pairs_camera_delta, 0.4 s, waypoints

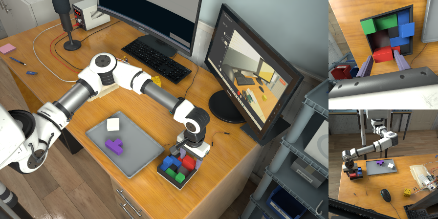R 98 189 998, -2 69 72, -76 -48 44, 59. Base. Camera 1661, 2 -69 -73

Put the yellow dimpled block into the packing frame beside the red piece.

position x=-1 y=-42 z=-31 rotation rx=+0.1 ry=-0.8 rz=-1.0 grip=+13
